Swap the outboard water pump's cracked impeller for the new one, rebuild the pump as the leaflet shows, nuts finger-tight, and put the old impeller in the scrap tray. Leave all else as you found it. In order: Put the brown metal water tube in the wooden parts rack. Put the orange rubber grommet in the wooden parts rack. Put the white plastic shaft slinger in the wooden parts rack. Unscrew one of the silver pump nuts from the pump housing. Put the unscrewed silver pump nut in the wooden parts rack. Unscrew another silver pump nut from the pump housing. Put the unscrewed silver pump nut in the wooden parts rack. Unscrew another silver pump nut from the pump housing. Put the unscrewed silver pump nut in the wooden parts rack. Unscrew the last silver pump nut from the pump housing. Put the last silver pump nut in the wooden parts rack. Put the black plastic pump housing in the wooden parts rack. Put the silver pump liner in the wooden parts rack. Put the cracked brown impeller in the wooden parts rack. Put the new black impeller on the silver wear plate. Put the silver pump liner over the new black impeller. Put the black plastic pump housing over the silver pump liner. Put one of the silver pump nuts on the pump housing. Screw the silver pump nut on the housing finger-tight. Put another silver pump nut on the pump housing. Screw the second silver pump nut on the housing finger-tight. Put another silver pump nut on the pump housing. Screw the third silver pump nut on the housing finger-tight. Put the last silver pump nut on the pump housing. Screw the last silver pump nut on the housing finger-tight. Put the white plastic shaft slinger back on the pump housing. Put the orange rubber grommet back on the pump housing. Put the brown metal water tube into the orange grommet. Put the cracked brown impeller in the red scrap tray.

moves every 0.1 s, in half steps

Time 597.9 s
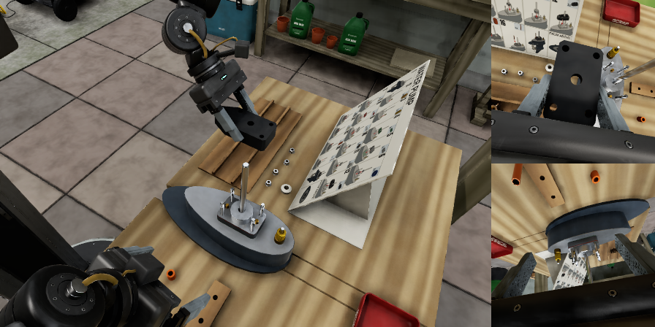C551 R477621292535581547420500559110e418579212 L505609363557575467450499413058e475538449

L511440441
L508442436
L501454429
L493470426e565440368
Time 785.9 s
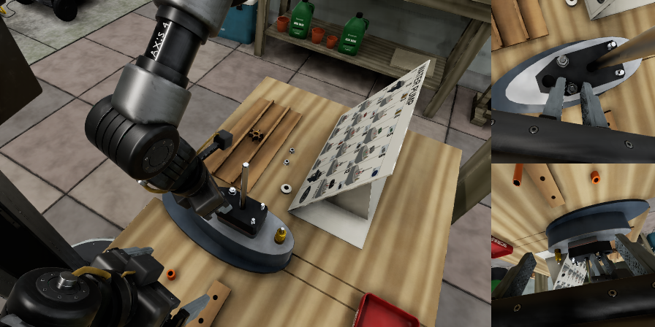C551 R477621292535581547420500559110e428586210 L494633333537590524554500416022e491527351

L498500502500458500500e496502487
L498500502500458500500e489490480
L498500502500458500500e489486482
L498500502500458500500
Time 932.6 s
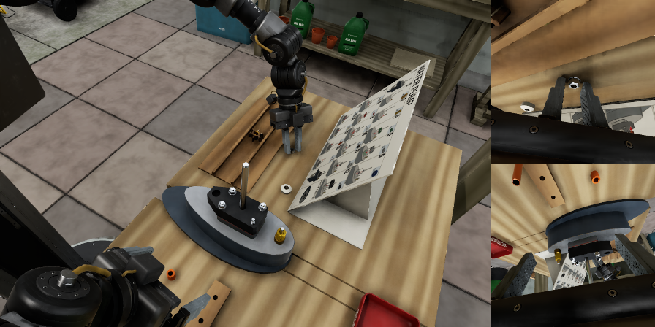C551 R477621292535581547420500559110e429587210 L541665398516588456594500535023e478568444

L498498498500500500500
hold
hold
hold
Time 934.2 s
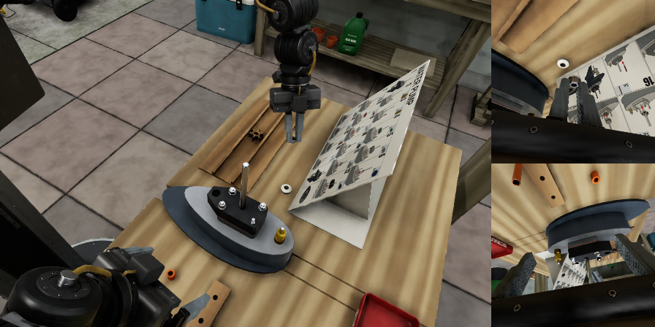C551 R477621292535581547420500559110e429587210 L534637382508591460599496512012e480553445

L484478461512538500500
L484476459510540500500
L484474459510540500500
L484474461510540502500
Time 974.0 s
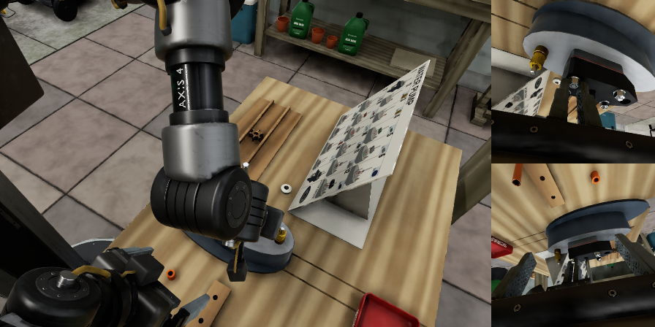C551 R477621292535581547420500559110e428587210 L509632325519589543408500539012e485529338

L500500502502532500500
hold
hold
L498500502500500500500
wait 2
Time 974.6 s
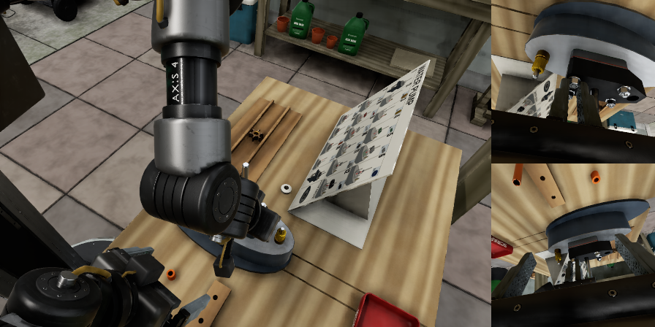C551 R477621292535581547420500559110e429587210 L509632325524588541413500550012e485528339

L498500502500498500515
L498500502500498500510
hold
hold
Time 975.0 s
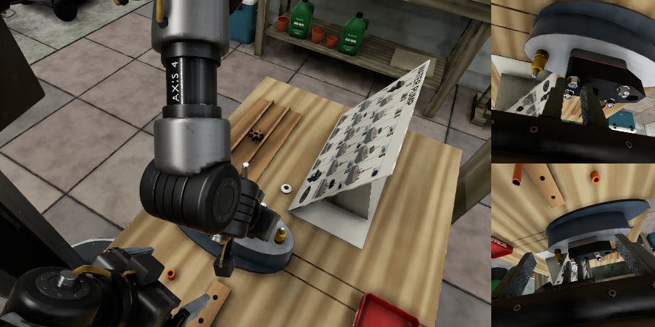C551 R477621292535581547420500559110e429587210 L509632325523588541413500549022e485528339

L500500500500498500500
L500500500500484500500
L500500502500468500500
L498500500500458502500
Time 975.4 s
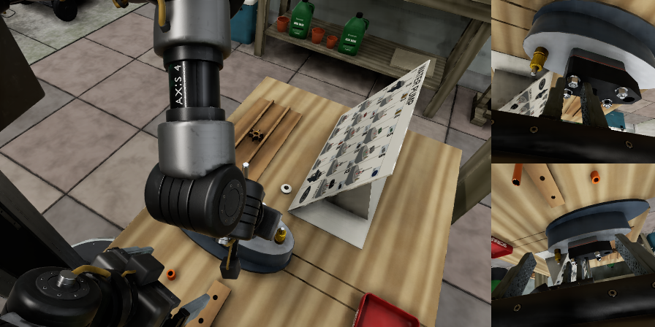C551 R477621292535581547420500559110e429587210 L509632325519588543408500539022e485529339

L498500500500458500500
L498500500500458500500
L498502502500458500500
L498500502500458500500
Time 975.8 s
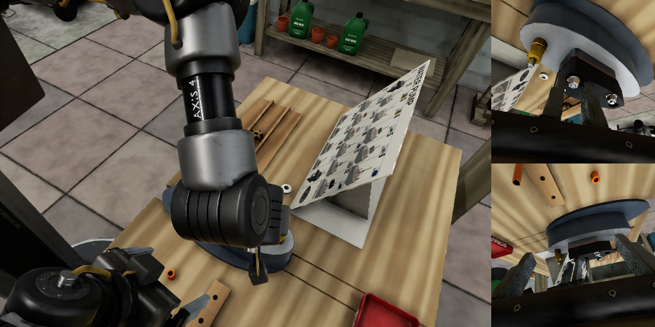C551 R477621292535581547420500559110e429587210 L509632325505588547401500510022e485534338

L498498502500458500500
L498498502500458500500
L500500500500458500500e497514491
L498500500500458500500
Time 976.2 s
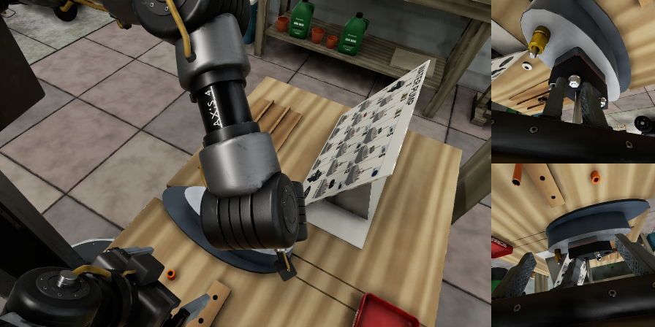C551 R477621292535581547420500559110e429587210 L508632326491588546402500481022e486538337

L498500498500458500500
L498502500500458500500e498512498
L498502500500458500500
L498500500500458500500e503504505
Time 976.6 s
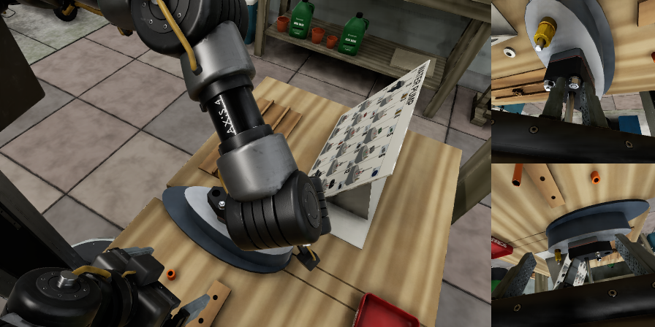C551 R477621292535581547420500559110e429587210 L508633325478588541412500452022e485540337

L498498500500458500500
L498500500500458500500e508500513
L498500502500458500500
L500498500500458500500
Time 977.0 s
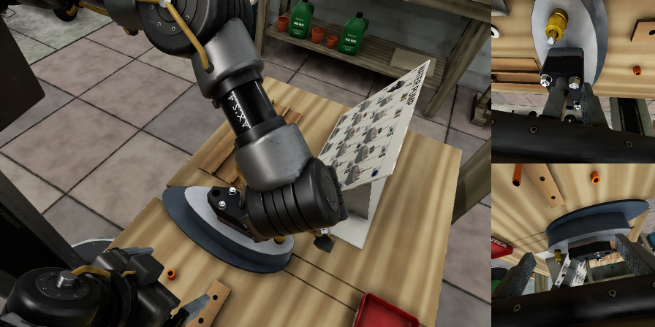C551 R477621292535581547420500559110e429587210 L508632325467588533430500429022e487541339

L500498500500458500500e516500527
L498502500500458500500
L496500499500458500500
L496500497500458500500
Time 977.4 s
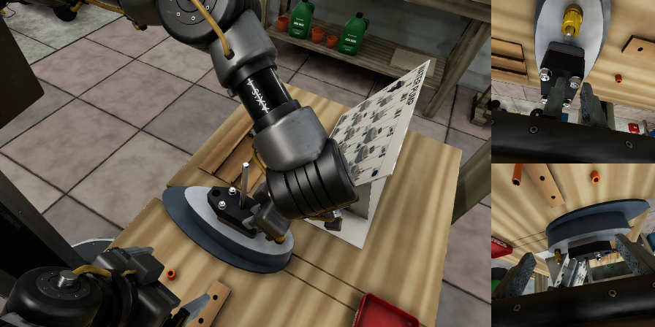C551 R477621292535581547420500559110e428587210 L507632325458588522454500411022e490542345

L500498498500458500500e521496548
L500500498500458500500
L498500498498458500500
L500500498498458500500
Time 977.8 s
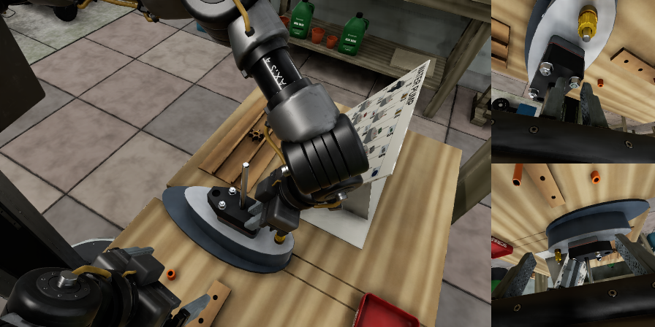C551 R477621292535581547420500559110e429587210 L507632324454588509482500402022e495542356

L500500498500460500500
L502500498500474500500
hold
hold
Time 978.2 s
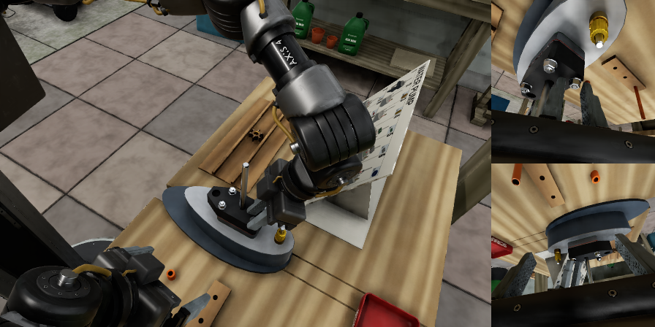C551 R477621292535581547420500559110e429587210 L508632324453588500501500400022e497544363

hold
L498500500500500500478
hold
hold
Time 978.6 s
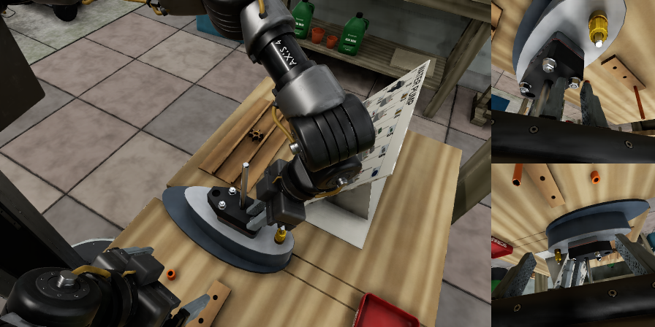C551 R477621292535581547420500559110e429587210 L507633324453588500501500400018e497544364

hold
hold
hold
L500500502500510500500
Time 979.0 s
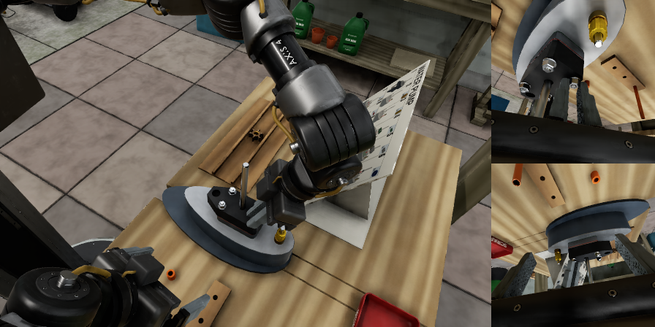C551 R477621292535581547420500559110e429587210 L507632324453588500501500400012e497544364

L500500502500526500500
L499500504500538500500
L499500504500542500500
L499498504500542500500
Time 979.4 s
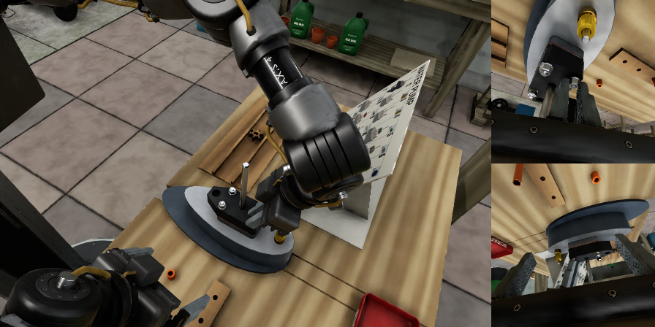C551 R477621292535581547420500559110e429587210 L507632324455588511475500403012e494542355

L499500504500542500500
L499500504500542500500
L499500504500542500500
L499500504502544500500
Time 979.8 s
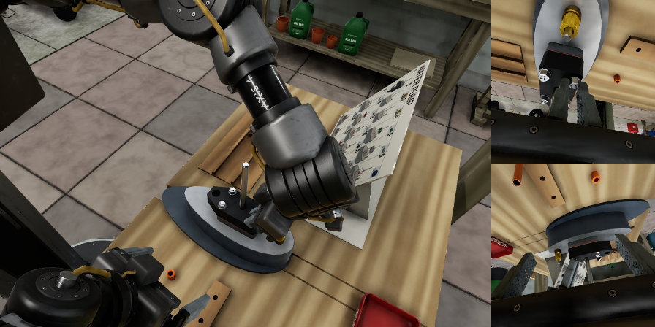C551 R477621292535581547420500559110e429587210 L508632324460588524448500415012e490540345

L501500504502542500500
L501500504500542500500
L501500504500542500500
L501500504500542500500
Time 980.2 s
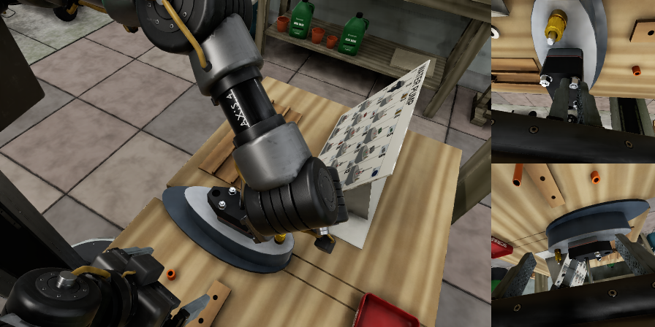C551 R477621292535581547420500559110e429587210 L508632325469588535425500434012e486539338

L501500504500542500500
L501500504500542500500
L501500504500542500500
L501500504500542500500
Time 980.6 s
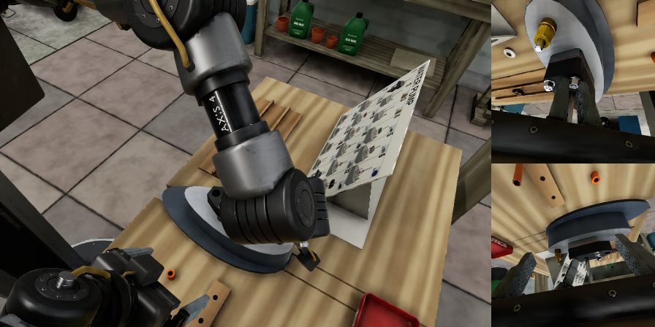C551 R477621292535581547420500559110e429587210 L508632325481588543409500459012e484537336

L501500504500542500500e498492498
L501500504500542500500
L501500504500542500500
L502500502500542500500e499488504
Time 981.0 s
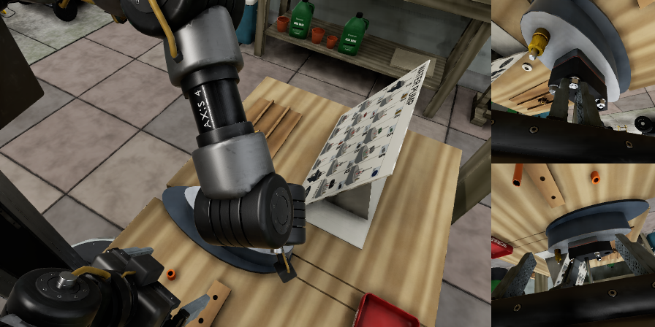C551 R477621292535581547420500559110e428587210 L508632325495588546401500488012e484534335

L502500502500542500500e503494507
L502500502500542500500
L501500504500542500500
L499500504500540500500e503488509
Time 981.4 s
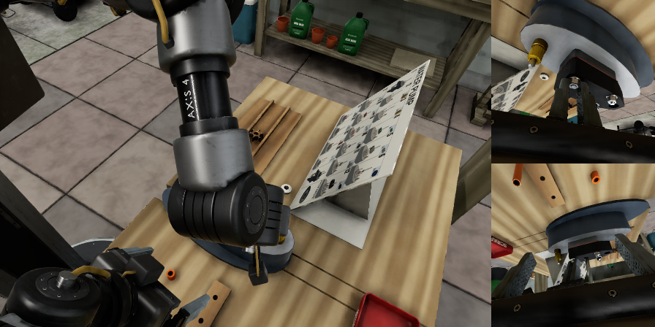C551 R477621292535581547420500559110e429587210 L509633325509588546402500518012e484531336

L499500504502540500500e508494515
L500500502502542500500
L500500502500542502500
L498500502500532502500
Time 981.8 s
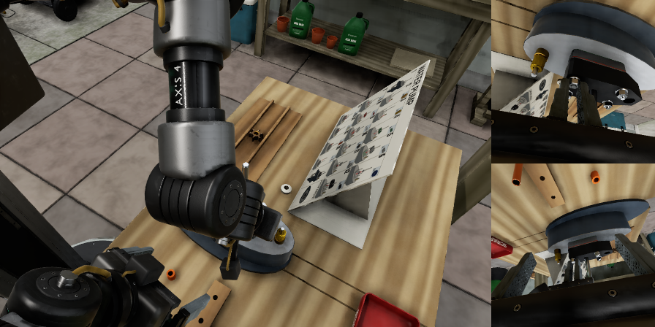C551 R477621292535581547420500559110e429587210 L509633325522588541411501546012e485529339

L498500502
L498500502502504500500
hold
hold
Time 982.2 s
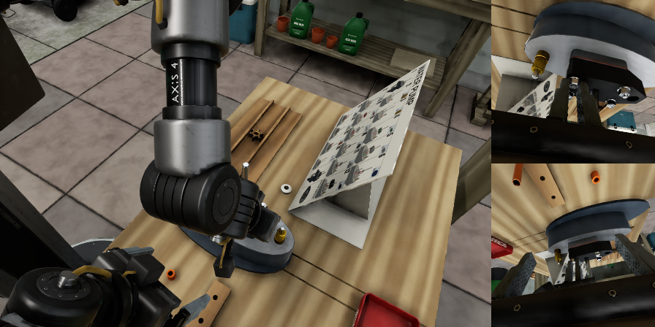C551 R477621292535581547420500559110e429587210 L509633325524588541413500549012e485528339

L498500502500500500514
L498500502500500500510
hold
hold
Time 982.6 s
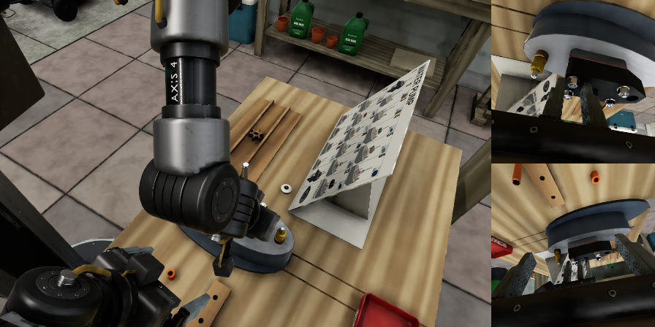C551 R477621292535581547420500559110e429587210 L509632325524588541413500550022e485528339

L500500500500496500500
L498500500500482500500
L498500500500468500500
L498500502500460502500
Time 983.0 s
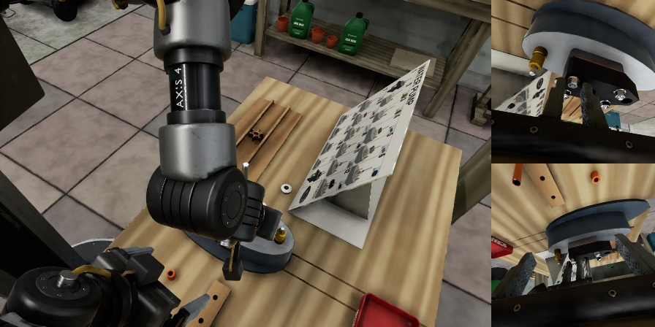C551 R477621292535581547420500559110e429587210 L509633325517588544407500536022e485529338

L498500502500458500500
L500498500500458500500
L498500500500458500500
L500500500500458500500
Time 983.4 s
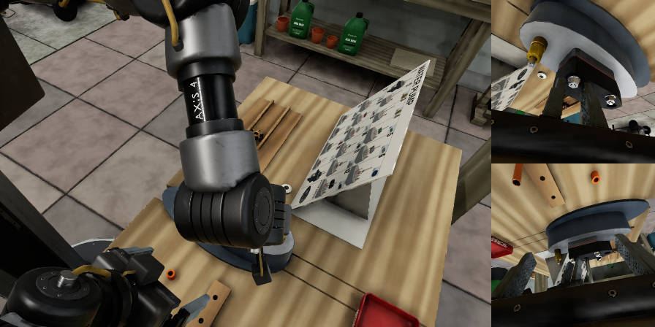C551 R477621292535581547420500559110e429587210 L508632325503588547400500507022e485533338

L500500500500458500500
L500500500500458500500
L498498500500458500500e499514496
L498500502500458500500
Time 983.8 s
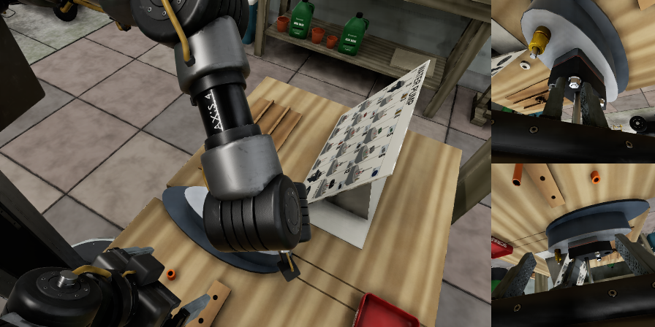C551 R477621292535581547420500559110e429587210 L508632325489588546403500477022e485538337

L498500502500458500500
L498500502500458500500e498512498
L498500500500458500500
L498500500500458500500e500504502
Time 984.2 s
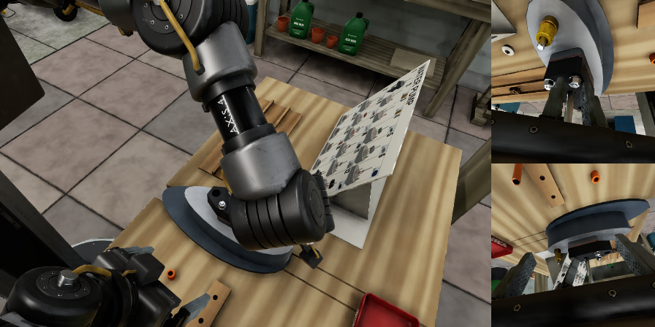C551 R477621292535581547420500559110e429587210 L508632325476588540414500449022e485540337

L498502500500458500500
L498498500500458500500e506502513
L498500500500458500500
L498500500500458500500e514498524
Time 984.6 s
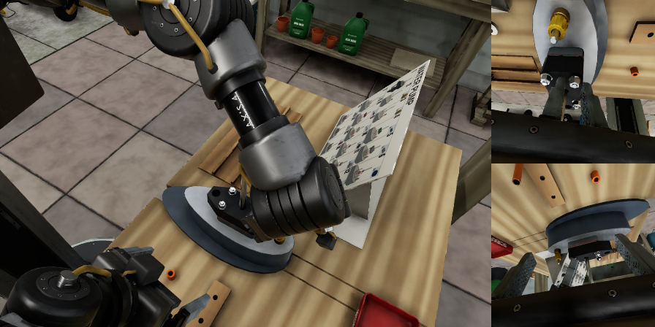C551 R477621292535581547420500559110e428587210 L508632325465588532433500426022e487541339

L498500500500458500500
L500498500500458500500
L498498498500458500500e519498535
L498500500500458500500
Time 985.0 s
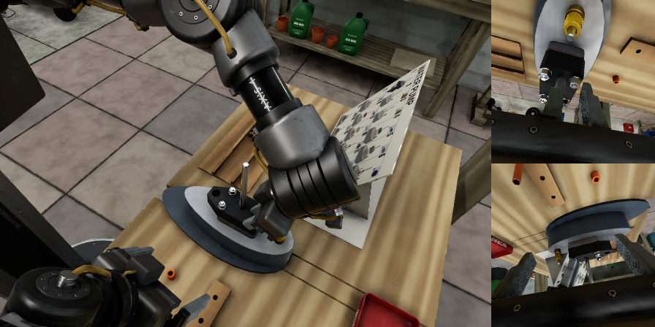C551 R477621292535581547420500559110e429587210 L507632325457588520457500410022e490542345

L498500500500458500500
L500502498498458500500
L501500496498458500500e521500560
L500500498500458500500
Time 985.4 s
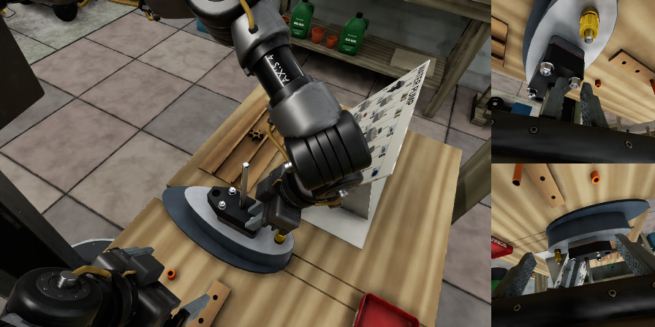C551 R477621292535581547420500559110e428587210 L507633324454588507486500401022e495542355

L498498498500460500500
L498498498500474500500
hold
hold
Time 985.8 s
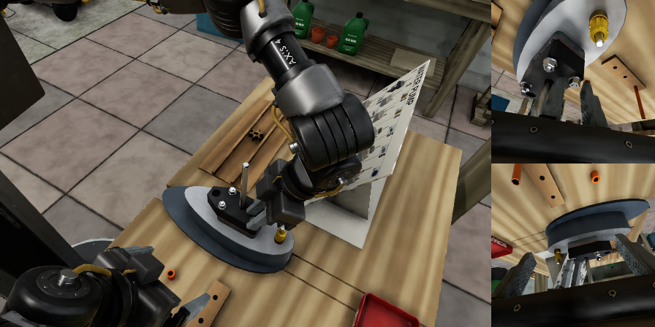C551 R477621292535581547420500559110e429587210 L507632324453588500501500400022e497543363

hold
L500500500500500500478
hold
hold
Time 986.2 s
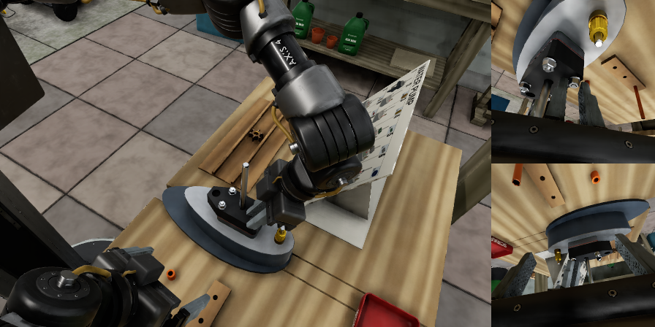C551 R477621292535581547420500559110e429587210 L507632324453588500501500400013e497543363

hold
hold
hold
L500500502500510500500
L500502502500526500500
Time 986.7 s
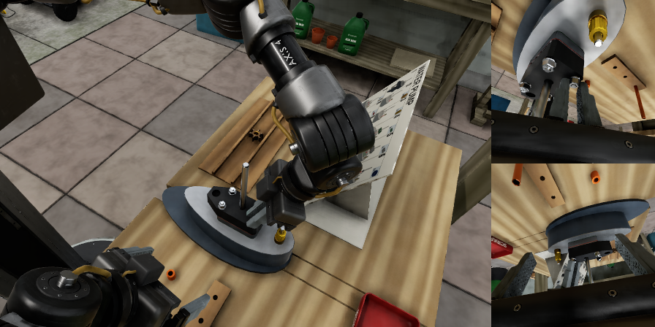C551 R477621292535581547420500559110e429587210 L507632324453588501499500400012e497543362

L499502504500536500500
L499500504500542500500
L499500504500542500500
L499500504500544500500
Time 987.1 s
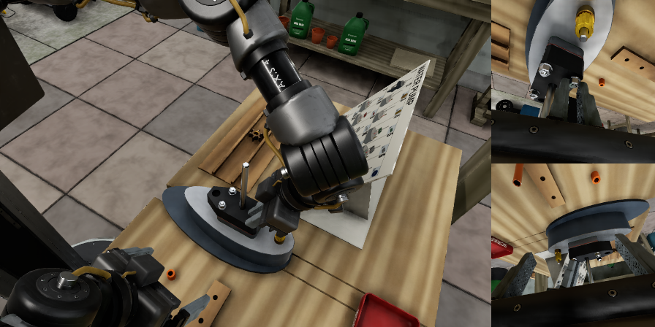C551 R477621292535581547420500559110e429587210 L507632324455588513472500404012e493541351

L499500504500542500500
L499500506500542498500
L499500506500542498500
L499500506502542500500
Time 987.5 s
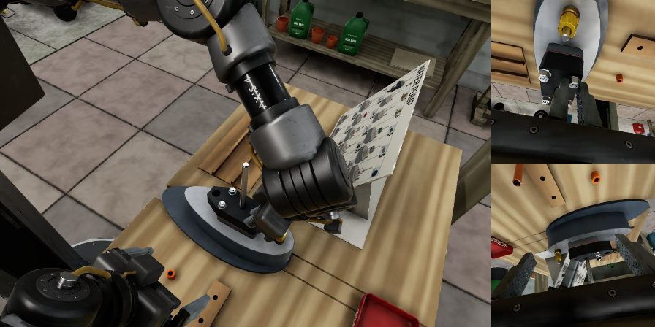C551 R477621292535581547420500559110e429587210 L507632325461589526445500417012e489539344

L499500504502542500500
L499500504500542500500
L499500504500542500500
L499500504500542500500
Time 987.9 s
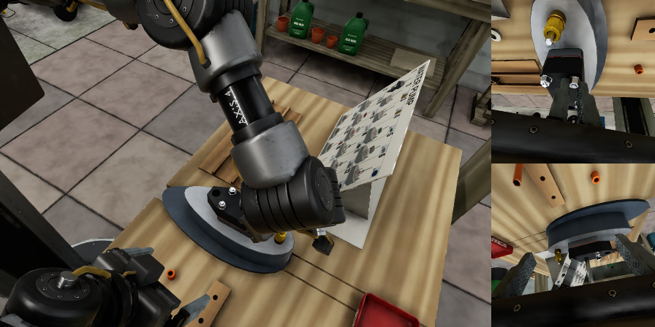C551 R477621292535581547420500559110e429587210 L508632325470588536423500437012e486538338

L501500504500542500500
L502500502500542500500
L501500504502542500500
L501500504500542500500e498496498
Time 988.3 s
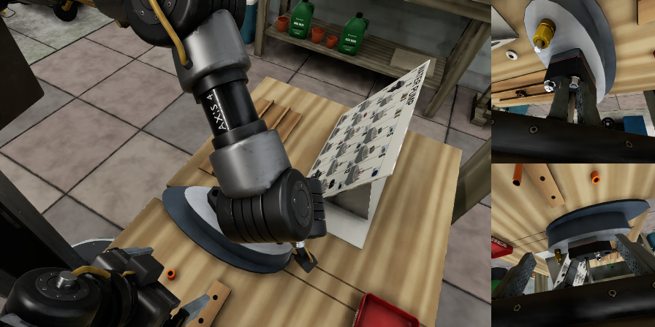C551 R477621292535581547420500559110e429587210 L508632325483588543407500463012e484535335

L501500504500540500500
L501500504500542500500
L501500504500542500500e500488502
L501500504500542500500e505494509
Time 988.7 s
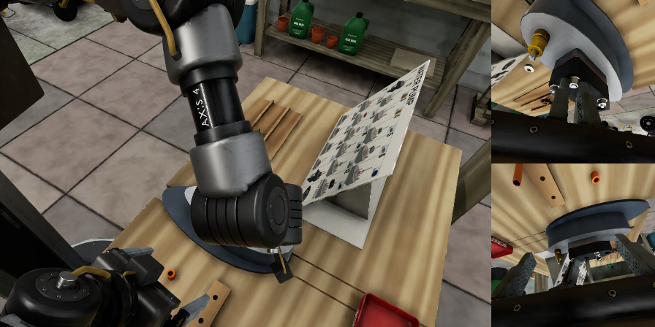C551 R477621292535581547420500559110e429587210 L508632325496588546400500491012e484533335

L502500502500542500500
L502500502500542500500
L502500502502542500500e501486506
L502500502502542500500e506492513
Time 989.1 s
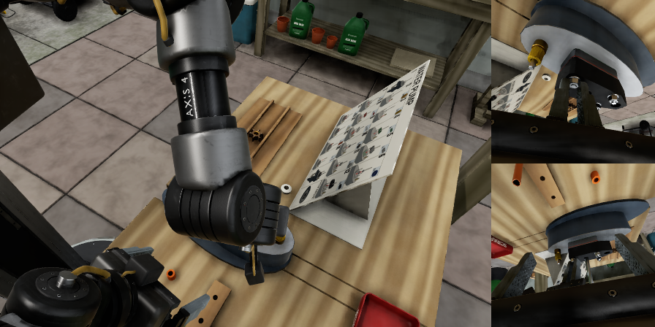C551 R477621292535581547420500559110e429587210 L509632325511588546402501522012e484530337

L502500502500540500500
L502500502500540502500
L502500502500532500500
L502500502500516500500
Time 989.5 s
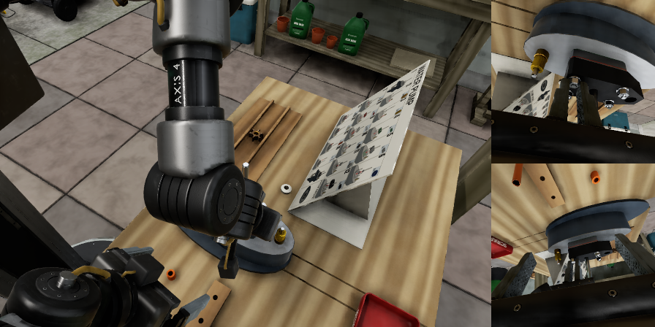C551 R477621292535581547420500559110e429587210 L509632325523588541412500547012e485528339

hold
hold
L499500504500500500514
L499500504500500500510
hold
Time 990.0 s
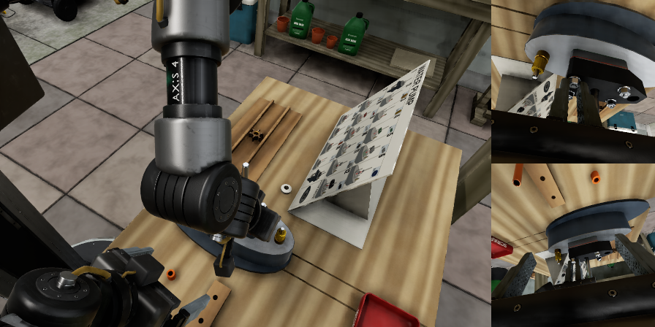C551 R477621292535581547420500559110e429587210 L509632325523588540413500550013e485527339

hold
L500500500500496500500
L500500498500482500500
L498500498500468500500
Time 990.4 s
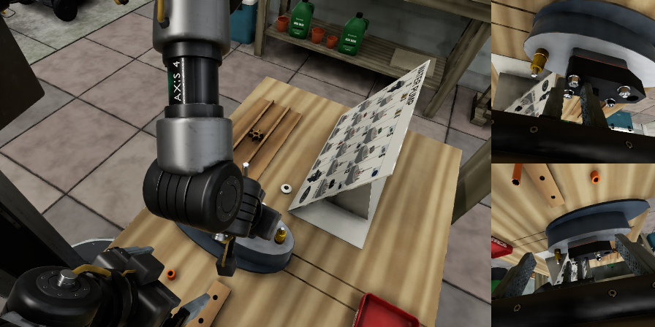C551 R477621292535581547420500559110e429587210 L509632325522588542411500545022e485528339

L498500500500460500500
L498500500500458500500
L498500500500458500500
L496500499500458500500
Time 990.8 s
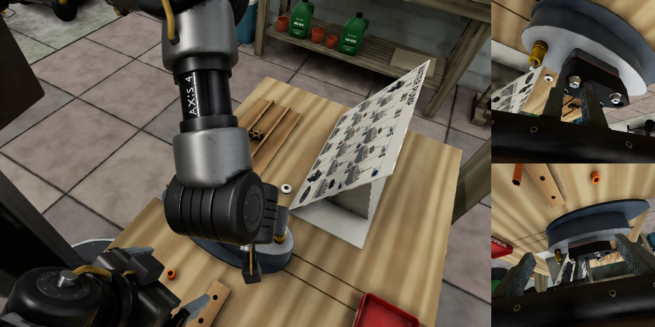C551 R477621292535581547420500559110e429587210 L509633325509588546402500518022e485532338

L498500500500458500500
L498500500500456500500
L498500500500458500500
L498500502500458500500e499516496
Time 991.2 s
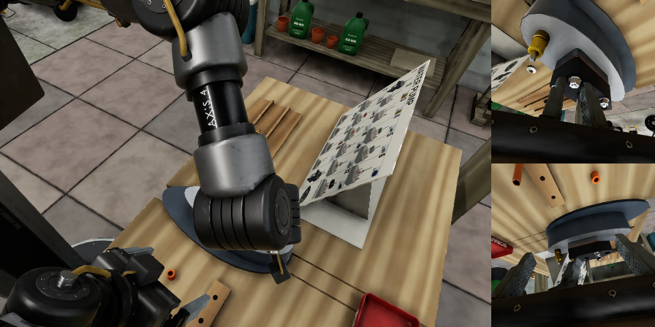C551 R477621292535581547420500559110e429587210 L508632325494588546401500488022e486537337

L498502502500458500500
L498500500500458500500
L498500500500458500500e500512498
L498500500500458500500
